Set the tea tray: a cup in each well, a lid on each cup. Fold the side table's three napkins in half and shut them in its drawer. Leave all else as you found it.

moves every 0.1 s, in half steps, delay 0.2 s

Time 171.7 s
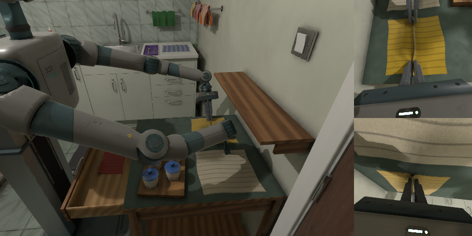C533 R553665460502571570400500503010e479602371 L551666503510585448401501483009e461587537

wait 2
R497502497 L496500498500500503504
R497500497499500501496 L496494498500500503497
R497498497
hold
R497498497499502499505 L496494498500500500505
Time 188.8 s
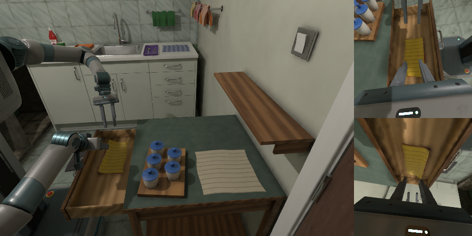C533 R411653431508571570400507504043e383617302 L408653473514584448402507483040e350582576

hold
R499498499500500500494
hold
hold
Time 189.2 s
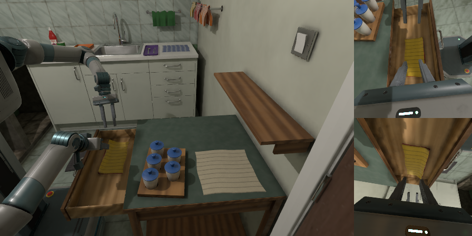C533 R411653431508571570400507504040e383617302 L408653473514584448402507484040e350582576

R503492492 L504490493
R510484482499500501503 L512482486500500500503
R523472467 L525468474497500500500
R534460454496498501500 L535458461496500501505
R545448440496498501500 L546446450493500501500e559496474
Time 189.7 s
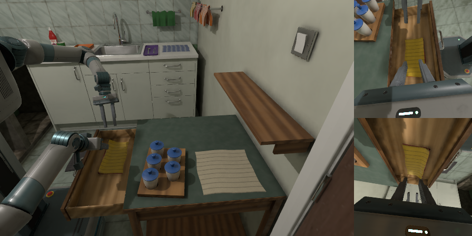C533 R412651429507571570400507504043e384615301 L410652472514584448402507484040e352582575

R553438430496498501504 L555438442493500501507
R558432422497500503500 L561434436492498500500
R561432419496500504500 L564434431492498500500
R566438418496500504500 L568438429492498500500
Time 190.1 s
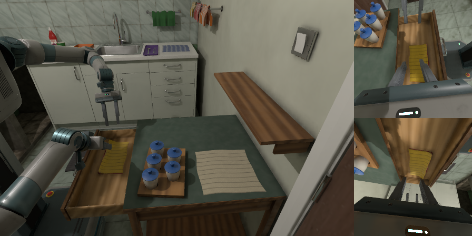C533 R420643419506573568400506503047e386605294 L418643464514582445402505483047e362582570

R568446418494500503503 L571444427490500501500
R571454418494500503500 L575454425490500501500
R574460418494500503500 L578462423490500501503
R578470417494502503500 L580468421492500500500
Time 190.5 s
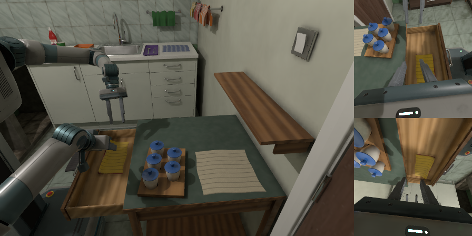C533 R431633406505575566400504503050e387595287 L430634452514579441402504482047e375582562

R581478420 L580474418492500500500
R584484420496502501500 L581480420492500500500
R585488421494502503500 L581482423492498500500
R579490427 L575486431492498500500e557504429
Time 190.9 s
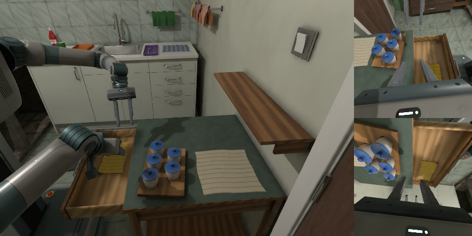C533 R445629392504577564400502503050e387589285 L443629439512576437402502483050e388584549

R569494437496502501500 L564490442492498500500
R554494449 L549494456
R538492464497502500500 L535494470496500498500
R522494479 L519494482
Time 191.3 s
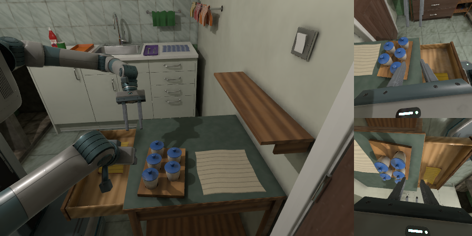C533 R458628380503578562400501504050e390586285 L456627427512573433402500482050e396585539

R509496492499500501500
hold
hold
hold
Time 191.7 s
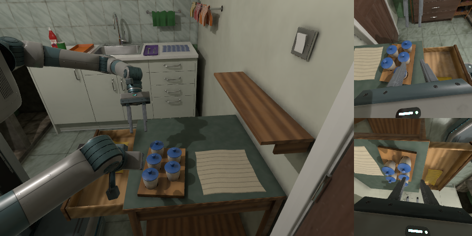C533 R462627376503579562400500504050e391586286 L459627424512573432402500483050e398585536

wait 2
R498496504 L498500504
hold
R498498504
L497498503
hold
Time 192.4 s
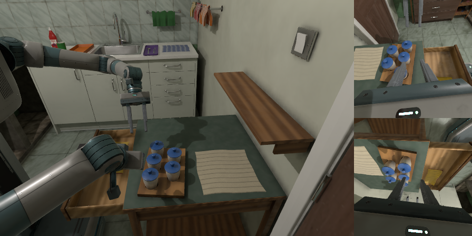C533 R462627376503579562400500504050e391586286 L459627424512573432402500482050e398585536

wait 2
B502500500
B508500500
B517500500
R503500503 B526500500
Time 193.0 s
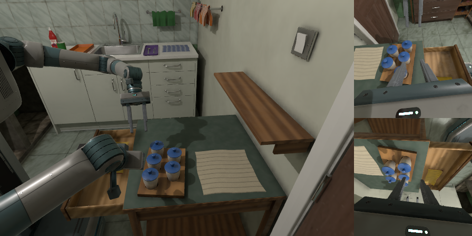C533 R462627376503579562400500504050e392586287 L460627424512573432402501482050e399585536

B534500500
B541500500
B546500500
B550500500
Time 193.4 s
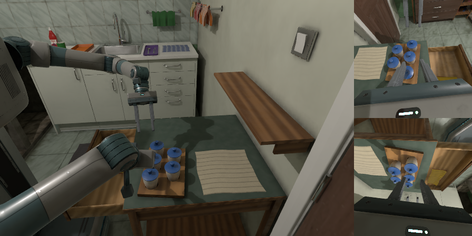C533 R475627377503579562400500504050e406586288 L472627425512573432402500482050e413585537

B552500500
B553500500
B552500500
B550500500
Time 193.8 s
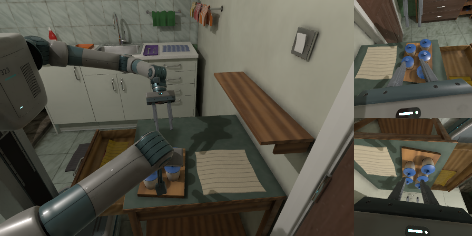C533 R496627379503579562400500504050e428586289 L493627427512573432402500482050e434585539

B546500500
B540500500
B533500500
B526500500
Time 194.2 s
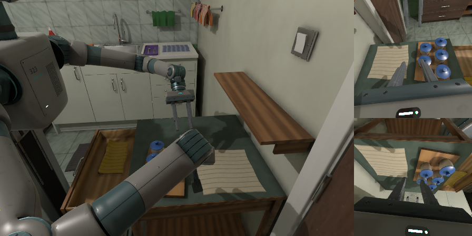C533 R517627380502579562400500504050e447586290 L514627428512573432402500482050e454585540

B517500500
B508500500
hold
hold
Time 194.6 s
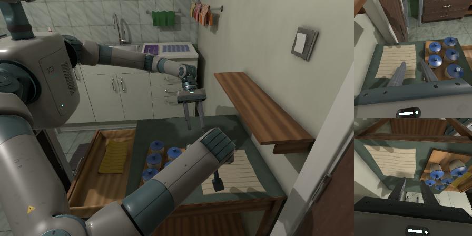C533 R527627381502579562400500504050e455586291 L524627429512573432402500482050e462585541

hold
hold
hold
R499498501
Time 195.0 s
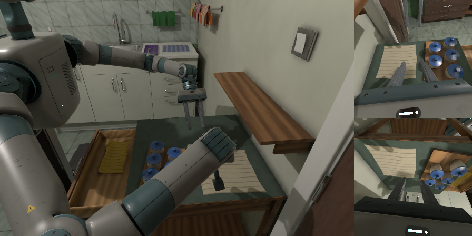C533 R526627381503579562400500504050e455586291 L523626429512573432402501482050e462585541

hold
hold
hold
hold
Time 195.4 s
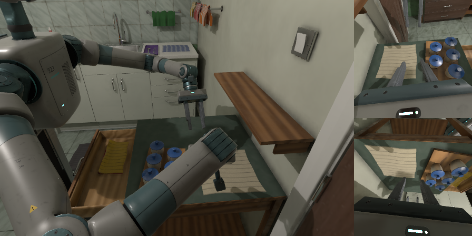C533 R526627381503579562400500504050e455586291 L523627429512573432402500482050e462585541

R504508502 L504508502
R510520504 L513520502
R522540506 L525540503
R532558508 L535556505
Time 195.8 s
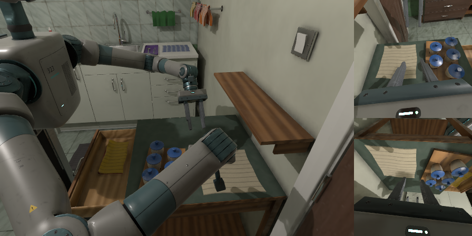C533 R527628381503579562400500504050e456586292 L524628429512573432402500482050e462586540

R541572508 L544570505
R545578507 L545576504
R545578507499502499500 L545578501
R547576505 L544580502499500499500
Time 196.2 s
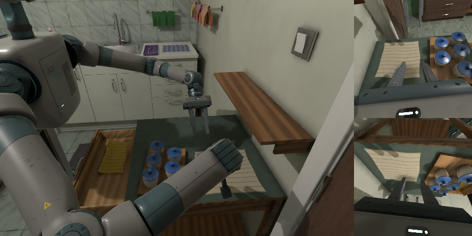C533 R533639382502579562400499504050e459591297 L531639429512572432401500483050e463591535

R547574505 L545578504
R545572504 L545576504
R547564505 L548564504
R547552505 L548552504e518514444
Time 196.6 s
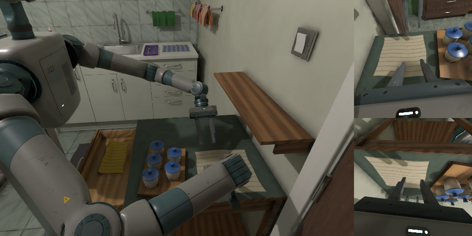C533 R542652383502579562400500504050e462596305 L539652430512572431401500483050e464598528

R547538505 L548538504e520506445
R545528507499502499500 L547530505e522500445
R544522505 L542522504
R540516504 L541516505
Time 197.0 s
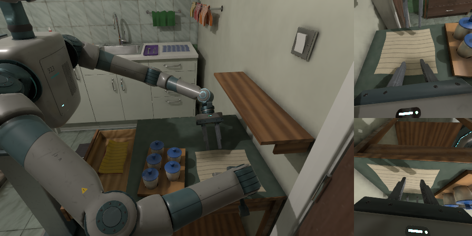C533 R550660383503579562400500505050e467598314 L547660430512572431401500483050e466600519

R537512504 L537512504
R531510504 L530510502
R521506505 L520506500
R510502502
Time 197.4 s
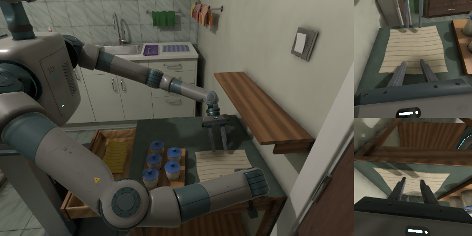C533 R557663384503579562400500505050e472598322 L554663431512572431401500483050e469599512

L501498501
hold
hold
hold
L497498500
